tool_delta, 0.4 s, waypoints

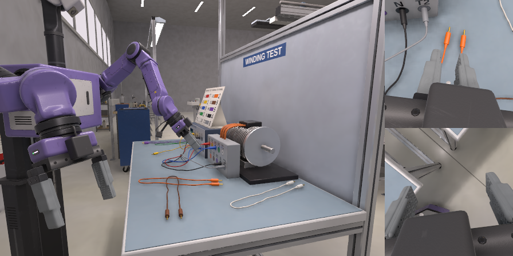R -189 184 352, 31 94 -15, -43 0 -90, 94. L 14 197 859, 63 78 -3, -5 0 -100, 22. Base. Camera 351, 0 14 99, 100 1 0

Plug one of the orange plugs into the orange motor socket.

R500500500 L465500564500496500500 B500500500
